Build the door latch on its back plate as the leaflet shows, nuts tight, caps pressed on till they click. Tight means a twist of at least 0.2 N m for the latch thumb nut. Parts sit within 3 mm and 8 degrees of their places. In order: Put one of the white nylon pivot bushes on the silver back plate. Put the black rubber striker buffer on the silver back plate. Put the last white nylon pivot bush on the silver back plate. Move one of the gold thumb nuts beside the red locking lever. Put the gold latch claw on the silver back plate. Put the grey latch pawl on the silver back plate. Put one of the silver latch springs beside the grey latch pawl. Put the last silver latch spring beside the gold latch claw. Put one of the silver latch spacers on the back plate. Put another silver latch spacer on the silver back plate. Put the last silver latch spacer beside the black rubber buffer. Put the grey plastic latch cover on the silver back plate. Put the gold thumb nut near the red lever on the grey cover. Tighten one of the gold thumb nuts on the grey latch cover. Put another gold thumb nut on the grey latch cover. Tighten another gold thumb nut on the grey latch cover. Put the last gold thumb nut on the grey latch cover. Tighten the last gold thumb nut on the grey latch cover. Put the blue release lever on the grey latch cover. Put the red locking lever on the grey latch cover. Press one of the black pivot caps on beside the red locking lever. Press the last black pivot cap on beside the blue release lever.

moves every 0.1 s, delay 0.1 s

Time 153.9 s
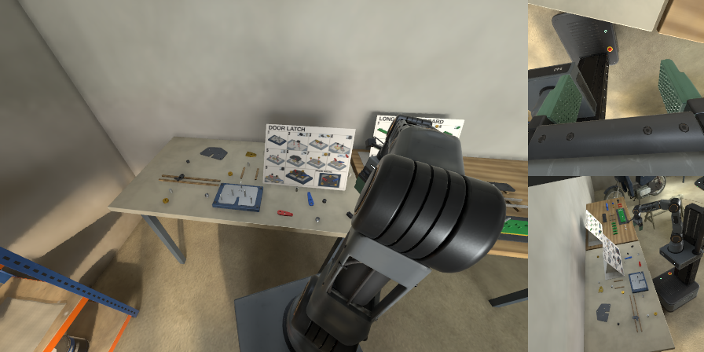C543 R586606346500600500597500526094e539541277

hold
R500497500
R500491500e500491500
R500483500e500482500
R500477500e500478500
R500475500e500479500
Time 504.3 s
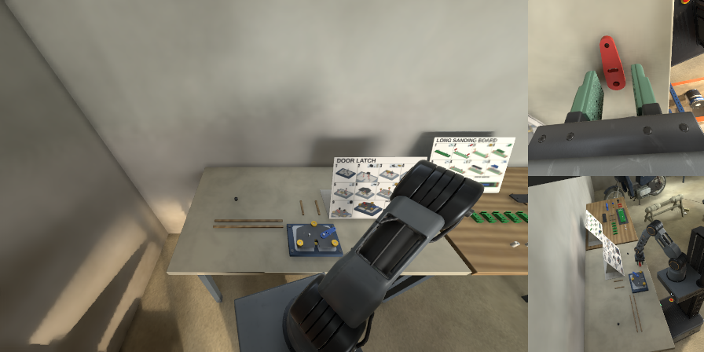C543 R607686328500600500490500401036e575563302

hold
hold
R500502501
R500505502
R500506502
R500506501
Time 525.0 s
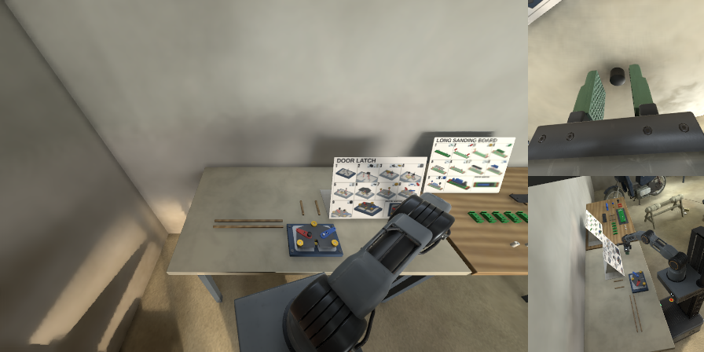C543 R655687351500600500596500473032e594596309

R499506500
hold
R500501500
R500500500500500501468
hold
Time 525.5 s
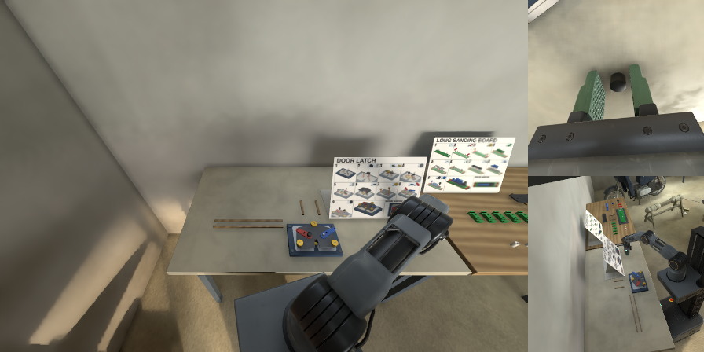C543 R655689352500600500596500473032e594598310

hold
hold
hold
hold
hold
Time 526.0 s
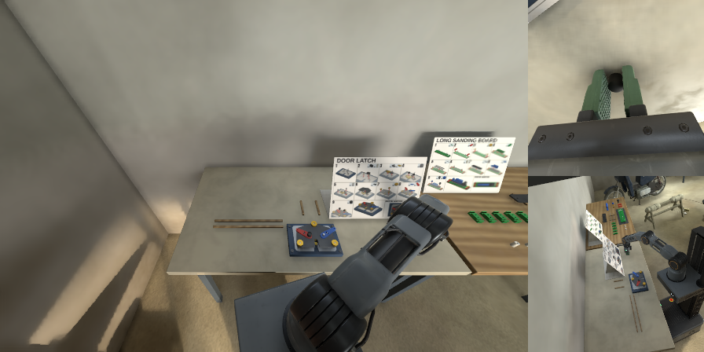C543 R655689351500600500596500473017e594598310

hold
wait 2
R501490499
R499479499
R487473498
R473473497
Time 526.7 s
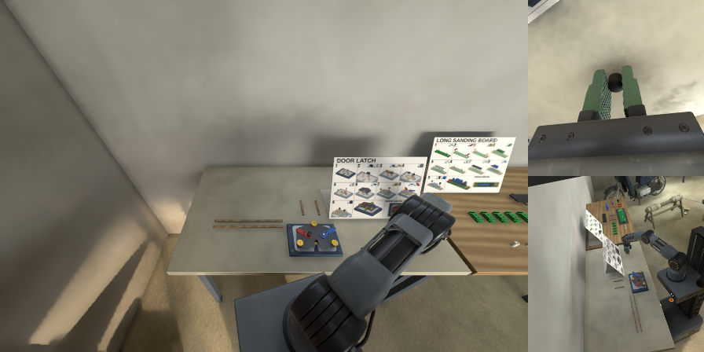C543 R654683351500600500596500473017e592591309

R459478496500499500500
R449486494500498500500
R445491495
R444493496500499501500
R445493496500498501500
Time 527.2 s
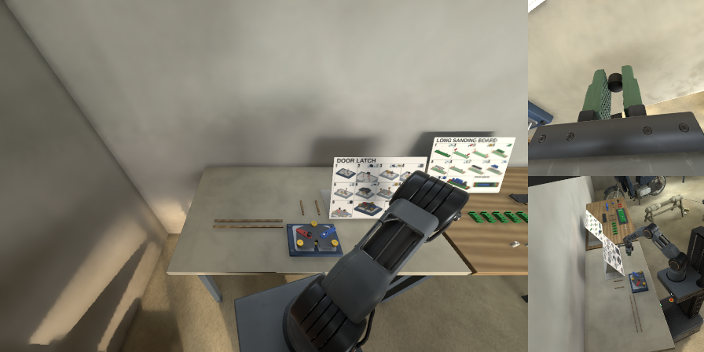C543 R629674349501600501597500475017e577568306

R446492495
R447493496
R448494497499498501500
R447494497
R445495496500498500500
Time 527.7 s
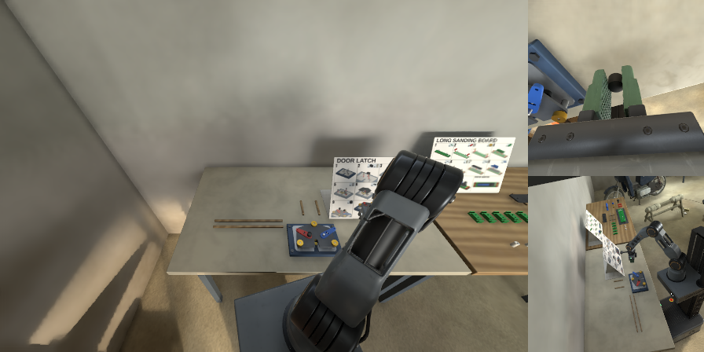C543 R600670346500600500598500478017e562556303

R443497496
R444499496500499501500
R448500496500499501500
R454500496
R466501496
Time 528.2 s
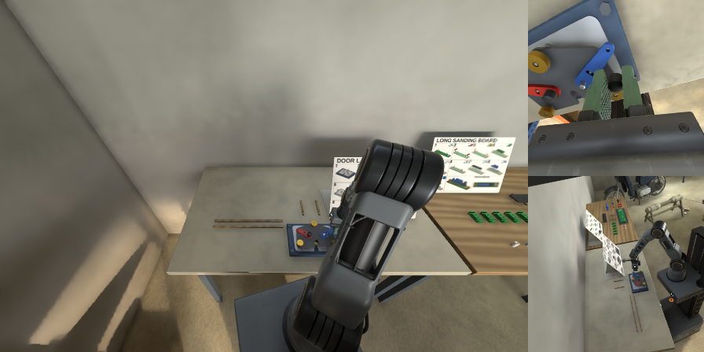C543 R570669344501600500598499480017e547549300

R478503497
R489504499
R495505500
hold
R500501501
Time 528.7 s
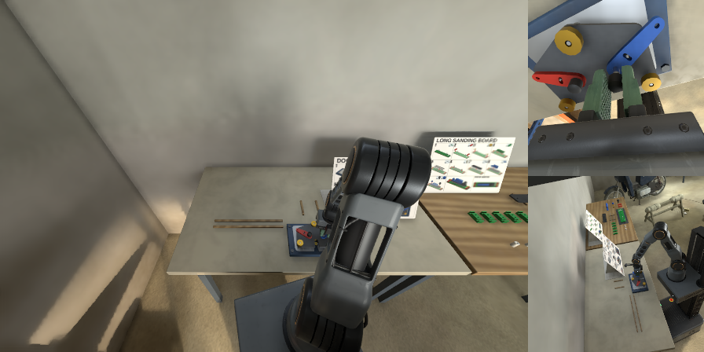C543 R561671343500600500598500480017e545549301

hold
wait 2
R500501500
R501503500
R501505500
R500505500
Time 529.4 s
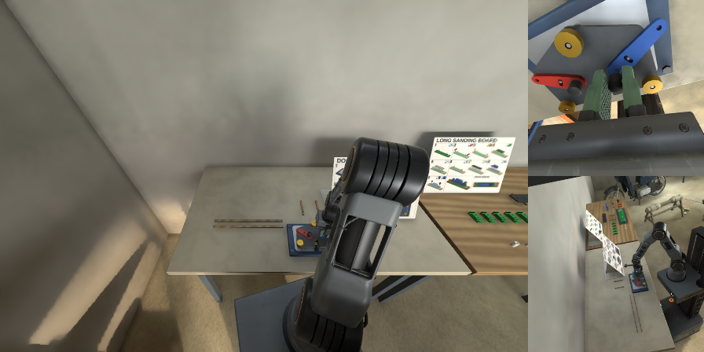C543 R561672343500600500598500480017e545550302

R500505501
R500506501
R499506501
R499505501
R499505501
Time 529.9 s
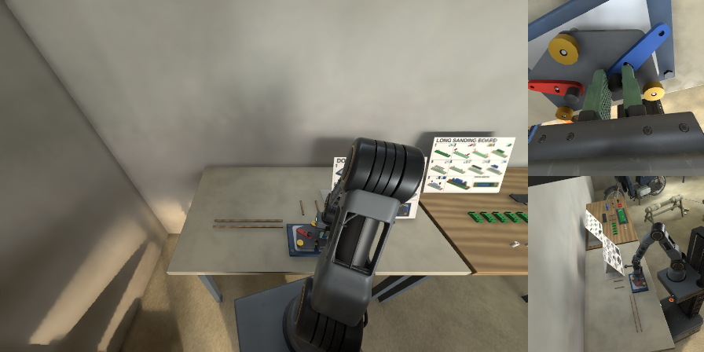C543 R561674343500600500598500480017e546551304

hold
R500500501
hold
hold
hold
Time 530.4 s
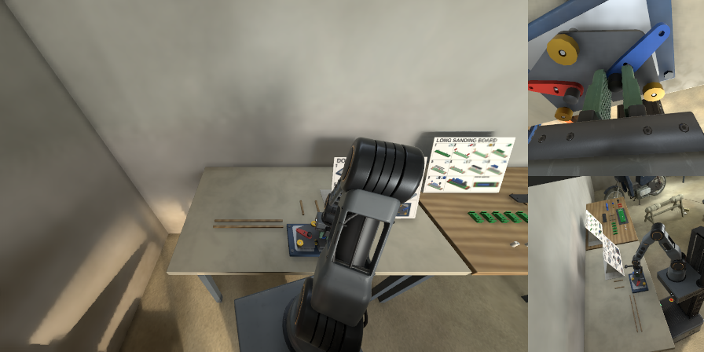C543 R561675343500600500598500480017e546551304

hold
hold
R499500502500500500514
R499500502500500500507
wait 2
R500499499
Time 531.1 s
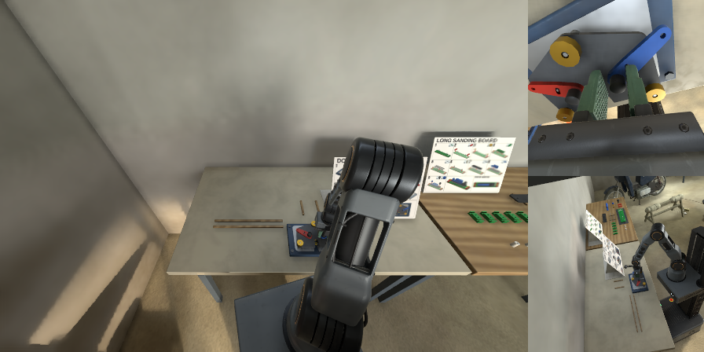C543 R561675343500600500598500480024e546551304

R501491499
R501481499
R500467499
R500457500500500500540
R499456500500500500540
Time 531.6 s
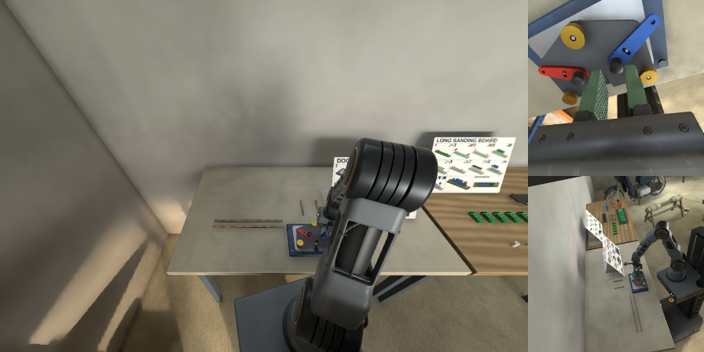C543 R561661343500600500598500480024e542545293

R499461500500500500540
R500470500500500500540
R500478500500500500540
R500486500499500500540
R500491500499500500540
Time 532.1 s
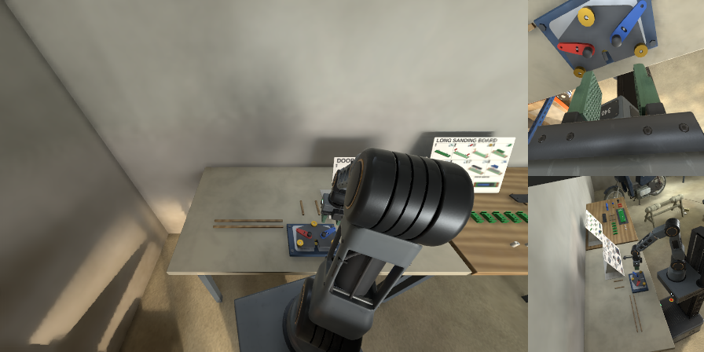C543 R561646343500600500598500480050e538541282

R500496500500500500540
R500499499500500500535
hold
R500500500
hold
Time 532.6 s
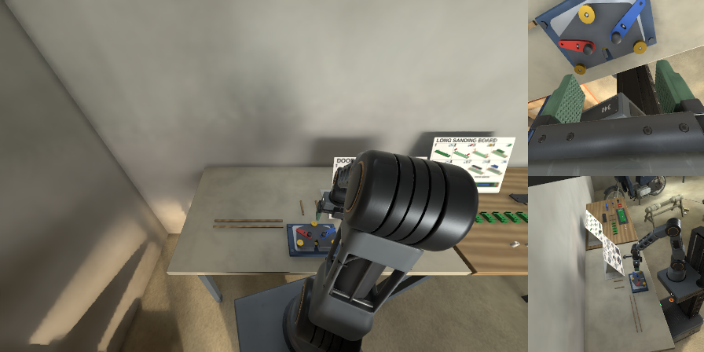C543 R561645343500600500598500480094e537541281

hold
hold
hold
hold
hold
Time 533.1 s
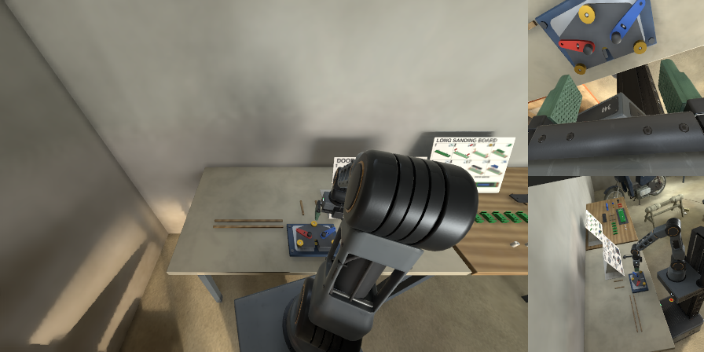C543 R561645343500600500598500480094e537541281

hold
hold
hold
hold
hold
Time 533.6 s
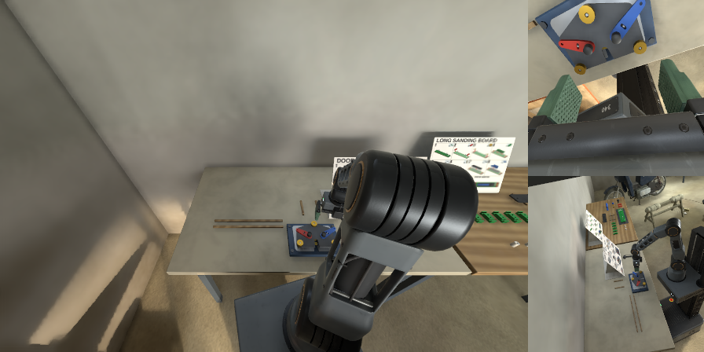C543 R561645343500600500598500480094e537541281

done
